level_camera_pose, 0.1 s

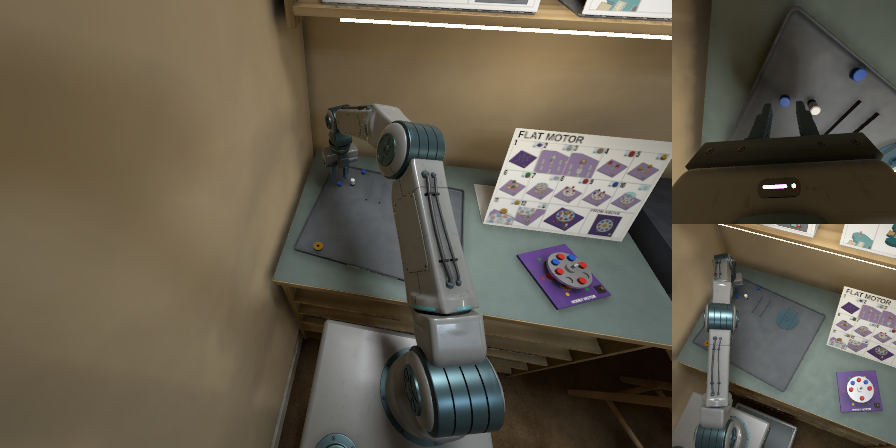R 12 632 685, 0 100 0, 95 0 32, 34. Base. Camera 683, 0 80 60, 100 0 0
R503658421500600500595500532034 B500500500

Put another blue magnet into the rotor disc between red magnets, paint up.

R504662422
